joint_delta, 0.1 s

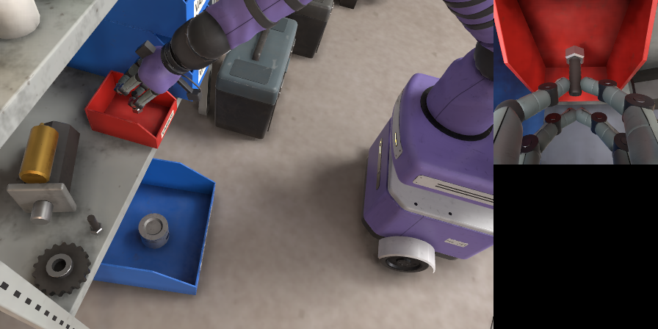R joints -28 48 -12 89 -52 8 -18, 747 190 94, 66 0 -75, -1 100 0, 9, tips 18 -13 147, 18 12 147, -18 6 146, -18 -6 146. Torso joints 52. Camera 447 673 677, 4 -55 -83, -96 -25 12

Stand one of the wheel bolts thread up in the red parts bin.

R499529491478501488506491t500508497i500488495m500491496r500509496
